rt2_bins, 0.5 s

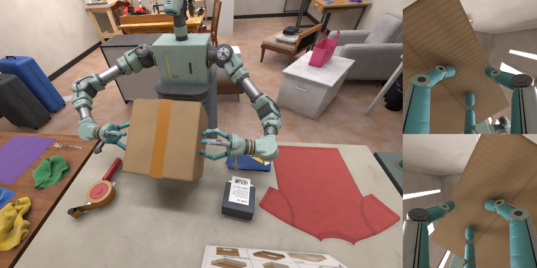R 533 -109 1060, 12 98 15, -59 20 -79, 63, tips 0 -40 147, 35 20 147, -34 20 146. L 533 196 1059, 12 -98 15, 59 19 79, 63, tips 0 40 146, 35 -19 147, -34 -19 146. Base. Camera 971 303 1561, -68 -18 -71, -19 98 -7

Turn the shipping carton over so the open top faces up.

0 129 128 128 129 133 128 138 128 128 128 127 128 128 127 128 128 129 128 128 127 133 129 131 128 128 128 128 127 128 127 128 128 128 128 128
